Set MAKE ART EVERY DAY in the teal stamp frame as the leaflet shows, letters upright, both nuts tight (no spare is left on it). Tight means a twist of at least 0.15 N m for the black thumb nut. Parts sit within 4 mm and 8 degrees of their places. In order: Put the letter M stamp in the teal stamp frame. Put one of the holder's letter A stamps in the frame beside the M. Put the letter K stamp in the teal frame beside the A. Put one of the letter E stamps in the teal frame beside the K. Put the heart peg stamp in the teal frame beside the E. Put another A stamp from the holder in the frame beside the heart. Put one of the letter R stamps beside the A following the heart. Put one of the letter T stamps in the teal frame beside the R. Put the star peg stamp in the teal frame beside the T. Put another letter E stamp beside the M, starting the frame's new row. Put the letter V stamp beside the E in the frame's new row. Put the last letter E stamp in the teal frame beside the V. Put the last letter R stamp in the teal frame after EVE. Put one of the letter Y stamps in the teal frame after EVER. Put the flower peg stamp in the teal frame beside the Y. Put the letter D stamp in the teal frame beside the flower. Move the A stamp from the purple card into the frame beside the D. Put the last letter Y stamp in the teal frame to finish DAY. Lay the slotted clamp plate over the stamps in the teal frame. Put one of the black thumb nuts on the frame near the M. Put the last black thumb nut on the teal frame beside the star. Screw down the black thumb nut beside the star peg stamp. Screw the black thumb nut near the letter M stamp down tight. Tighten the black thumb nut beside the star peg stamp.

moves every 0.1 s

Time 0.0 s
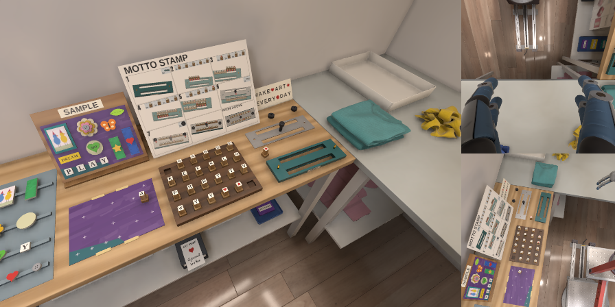C551 R624578279500600500455500589126t518426647i518574647m482574647r482426647e564472221 E563551

hold
B501500504
B502500515
B505500531
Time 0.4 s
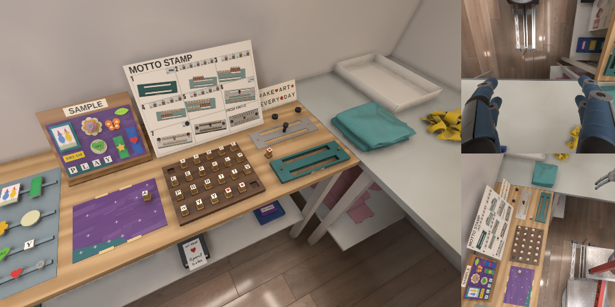C551 R624578279500600500455500589126t518426647i518574647m482574647r482426647e565472220 E563551

B507500546
B509499559
B510498567
B511498573
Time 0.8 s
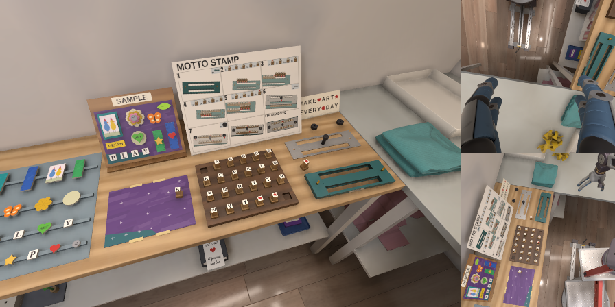C551 R624578279500600500455500589126t518426647i518574647m482574647r482426647e565472218 E563551

B512498575
B511498573
B510497567
B508497558
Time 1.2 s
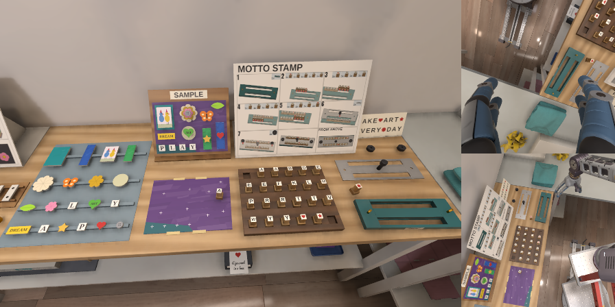C551 R624578279500600500455500589126t518426647i518574647m482574647r482426647e565472219 E563551

B507497546
B504498531
B502499516
hold
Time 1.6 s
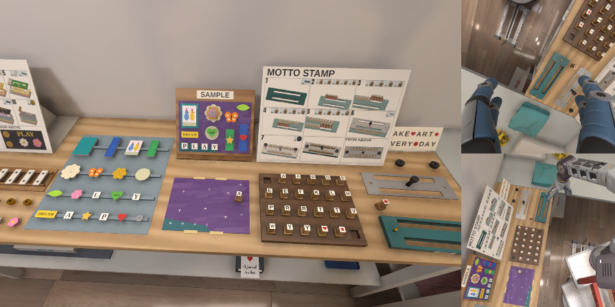C551 R625578279500600500455500589126t518426647i518574647m482574647r482426647e564472220 E563551

hold
hold
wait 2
E489500
E466501
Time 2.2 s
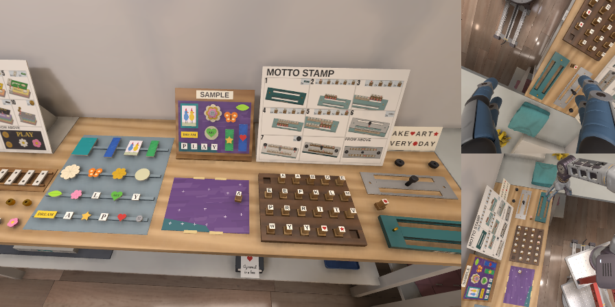C551 R624578280500600500454500589126t518426647i518574647m482574647r482426647e564472221 E563551

E432502
E399503
E372503
E357503
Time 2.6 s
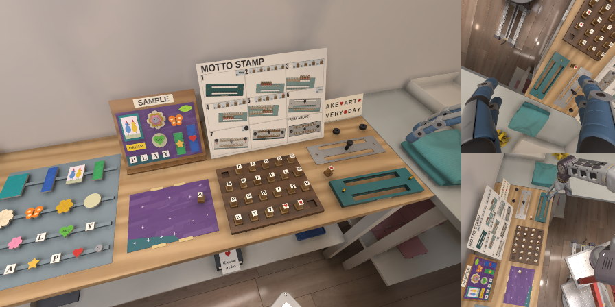C552 R599578319500600500426500568126t518426647i518574647m482574647r482426647e563471244 E543551

E355503
E367503
E392503
E428502
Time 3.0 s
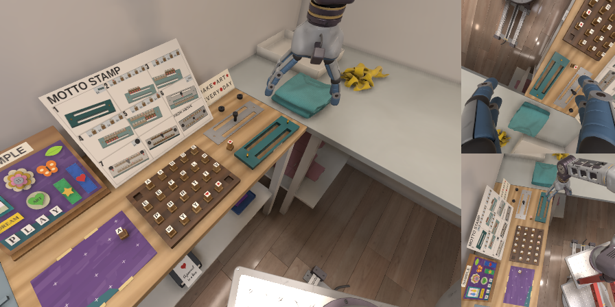C552 R535577359500600500401500517126t518426647i518574647m482574647r482426647e546471276 E510552

hold
hold
hold
hold
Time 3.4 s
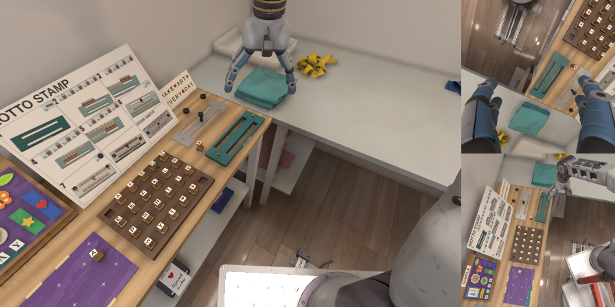C553 R517577362500600500400500504126t518426647i518574647m482574647r482426647e539471281 E502552

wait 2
R499501500
R492504497498502500500t500504500i500496500m500496500r500504500
R482509494495504500500t500507500i500493500m500493500r500507500
R470517492491507501500t500510500i500490500m500490500r500510500
